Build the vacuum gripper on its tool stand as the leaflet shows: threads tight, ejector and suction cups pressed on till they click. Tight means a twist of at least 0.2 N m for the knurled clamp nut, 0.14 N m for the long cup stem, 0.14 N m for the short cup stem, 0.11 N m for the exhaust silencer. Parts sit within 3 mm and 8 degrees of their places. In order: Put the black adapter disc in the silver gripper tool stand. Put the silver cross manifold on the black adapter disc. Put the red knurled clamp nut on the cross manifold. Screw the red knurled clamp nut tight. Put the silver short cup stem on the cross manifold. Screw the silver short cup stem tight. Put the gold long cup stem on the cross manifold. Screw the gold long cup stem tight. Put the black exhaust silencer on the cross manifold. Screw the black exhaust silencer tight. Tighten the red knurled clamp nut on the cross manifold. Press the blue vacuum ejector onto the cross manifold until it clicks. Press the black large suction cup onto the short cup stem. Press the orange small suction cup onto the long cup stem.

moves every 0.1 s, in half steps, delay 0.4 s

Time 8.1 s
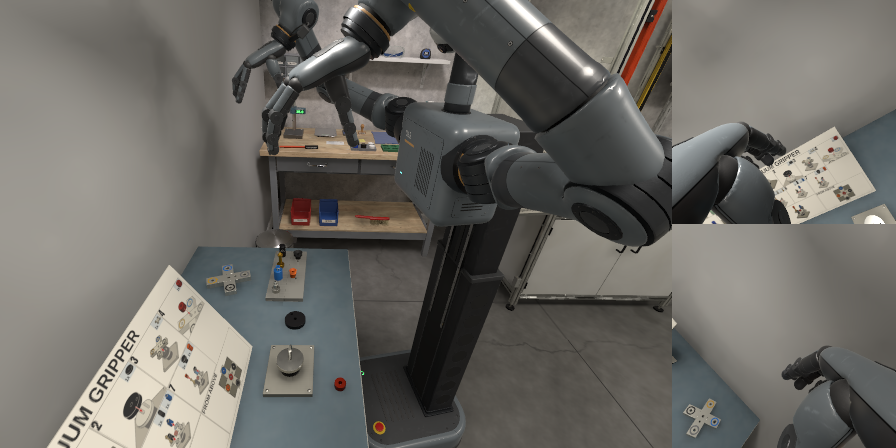C531 R453537468499600500402499478096t517487622i529606624m506607625r482607621e497540544 L494534364499600500598501521096t517513622i529394623m506393625r482393621e578532322

R500460500e500460500 L500462500e502460499
R500458500e501458502 L500458500e503458501
R500460500e500460500 L500458500e500460500
R501464502e501464502 L502464499e504460499
R501472502e503466505 L500474500e513456501
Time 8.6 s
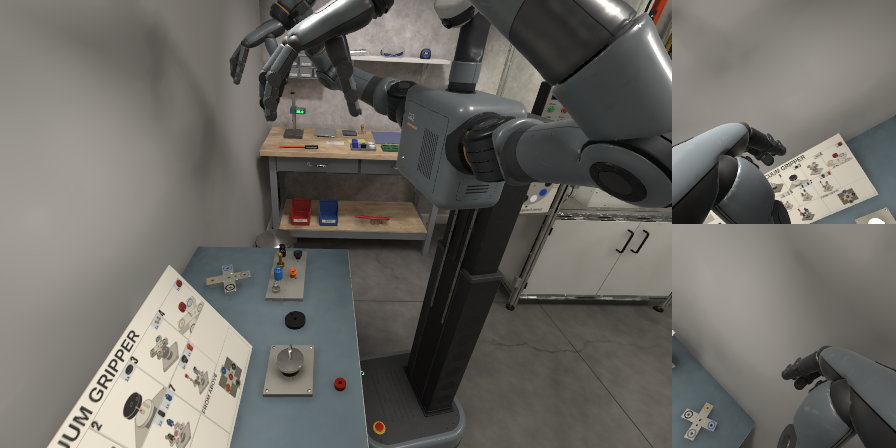C531 R453526468499600500402499478096t517487622i529606624m506607625r482607621e497529544 L494523364499600500598501521096t517513622i529394623m506393625r482393621e578520322

R500480500e503474505 L501480502e511468502
R500488500e501486502 L501488502e503486501
hold
hold
hold
